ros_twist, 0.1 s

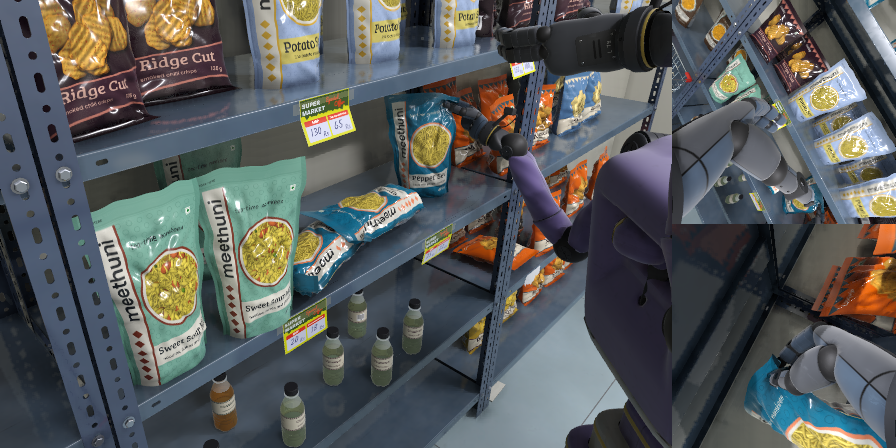R 440 -597 1170, 93 -2 37, -3 -100 2, 0, tips 18 31 107, 26 40 106, 7 40 106. L 472 92 1452, 4 -100 -2, -95 -5 31, 83, tips 17 11 104, 26 -92 107, 7 -92 107. Camera 732 795 1547, 0 -89 -46, -100 0 -1

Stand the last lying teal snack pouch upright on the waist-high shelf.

right_twist: {linear: {x: 0.000, y: 0.000, z: 0.000}, angular: {x: 0.00, y: 0.00, z: 0.00}}
right_gripper: {position: 0.000}
right_thumb: {thumb_x: 0.000, thumb_y: 0.000, thumb_z: 0.000}
right_index: {index_x: 0.000, index_y: 0.000, index_z: 0.000}
right_middle: {middle_x: 0.000, middle_y: 0.000, middle_z: 0.000}
left_twist: {linear: {x: 0.000, y: 0.000, z: 0.000}, angular: {x: 0.00, y: 0.00, z: 0.00}}
left_gripper: {position: 0.083}
left_thumb: {thumb_x: 0.000, thumb_y: 0.000, thumb_z: 0.000}
left_index: {index_x: 0.000, index_y: 0.000, index_z: 0.000}
left_middle: {middle_x: 0.000, middle_y: 0.000, middle_z: 0.000}
